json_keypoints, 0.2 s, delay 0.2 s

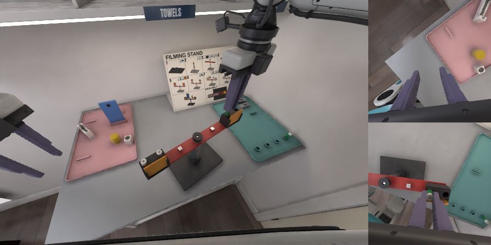R 438 -165 1102, 0 0 -100, 53 -85 0, 13. L 300 340 1057, 0 0 -100, 98 -19 0, 45. Base. Head -3 48. Camera 149 -4 1355, 67 -3 -74, -5 -100 0
{"right": {"points": [437.9, -164.5, 1222.4, 428.9, -150.7, 1102.4, 446.2, -178.7, 1102.4]}, "left": {"points": [299.9, 340.3, 1176.6, 332.0, 334.2, 1056.6, 267.7, 346.3, 1056.6]}, "base": [0.0, 0.0, 0.000], "head": [-0.051, 0.838]}

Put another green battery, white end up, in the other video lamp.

{"right": {"points": [438.2, -164.7, 1220.1, 430.2, -152.5, 1100.1, 445.2, -176.9, 1100.1]}}
